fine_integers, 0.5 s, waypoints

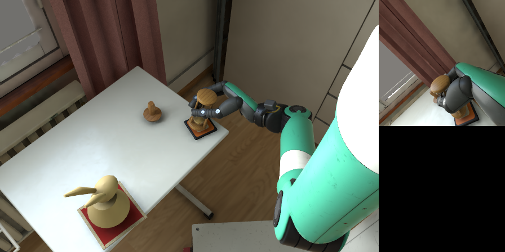R 229 -402 755, 94 11 -31, 12 -99 0, 2, tips 22 45 152, 30 68 153, 6 66 153. Camera 277 177 1525, -3 -56 -83, -100 5 0
22935,-40237,75542,-24833,-1542,-18023,163,2153,4513,15155,3013,6805,15317,572,6626,15326

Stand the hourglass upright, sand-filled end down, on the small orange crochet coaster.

22735,-39937,74749,-26185,-2209,-16977,0,2193,5343,14932,2960,6334,15181,604,6404,15218
